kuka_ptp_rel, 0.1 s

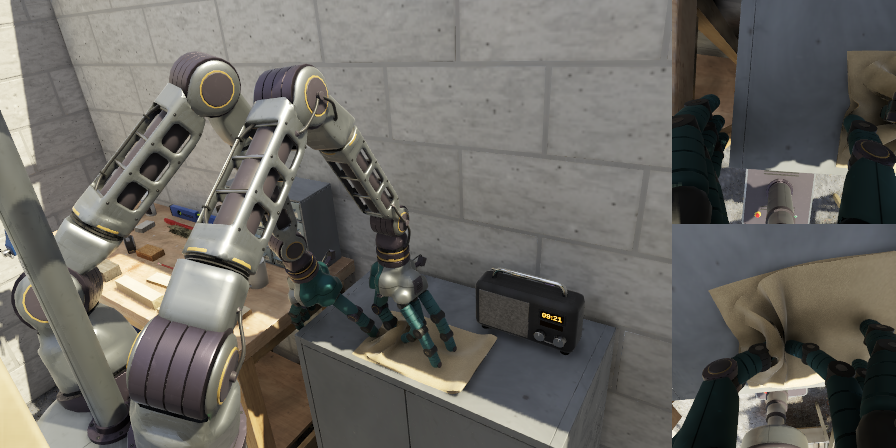R joints -27 56 -31 101 10 30 95, 676 -126 29, 0 -1 -100, -11 -99 1, 2, tips 0 -18 230, 37 133 228, 0 12 232, -37 137 226. L joints -36 55 -31 124 -6 -9 118, 637 74 20, 35 -2 -94, 10 -99 6, 202, tips 0 120 232, 37 -117 235, 0 -117 235, -37 -117 235. Torso joints 220. Camera -234 -768 935, 67 60 -44, 61 -78 -13

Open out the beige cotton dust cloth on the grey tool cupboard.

R: PTP_REL {A1 -0.15, A2 -0.36, A3 -0.16, A4 0.11, A5 -0.08, A6 0.27, A7 -0.02}
R: GRIP(0.0)
R: SET_index({index_x 0.0, index_y -1.3, index_z 0.6})
R: SET_ring({ring_x 0.0, ring_y -1.6, ring_z 0.4})
